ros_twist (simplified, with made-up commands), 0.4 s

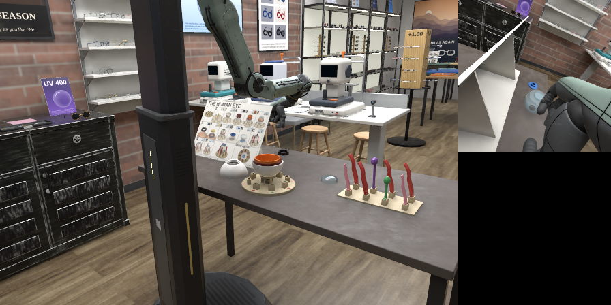R 517 212 940, -22 1 -98, -5 100 2, 30, tips 22 22 129, 22 90 130, 8 53 90, -14 49 80. Base. Camera -512 -1084 1314, 49 82 -29, 85 -52 -4

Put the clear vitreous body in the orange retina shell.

twist: {linear: {x: 0.001, y: 0.228, z: -0.032}, angular: {x: 0.05, y: -0.26, z: 0.62}}
gripper: {position: 0.030}
thumb: {thumb_x: 0.000, thumb_y: 0.000, thumb_z: 0.000}
index: {index_x: 0.000, index_y: 0.000, index_z: 0.000}
middle: {middle_x: 0.000, middle_y: 0.000, middle_z: 0.000}
ring: {ring_x: 0.000, ring_y: 0.000, ring_z: 0.000}
cmd_vel: {linear: {x: 0.000, y: 0.000}, angular: {z: 0.000}}
